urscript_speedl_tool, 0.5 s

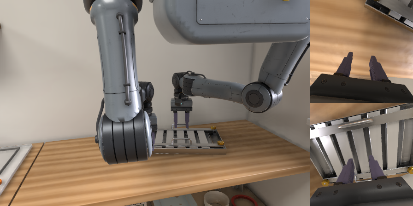R 112 368 978, 0 100 0, -100 0 8, 40. L -49 367 752, 0 100 0, 99 0 14, 46. Base. Camera 458, -1 26 97, 100 3 0

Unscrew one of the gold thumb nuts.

speedl(in_tool([-0.002, 0.006, 0.099, 0.00, 0.00, 0.00]), a=5) # right
rq_move(146) # right
speedl(in_tool([0.000, 0.000, 0.000, 0.00, 0.00, 0.00]), a=5) # left
rq_move(131) # left
set_base([0.000, 0.000, 0.000])
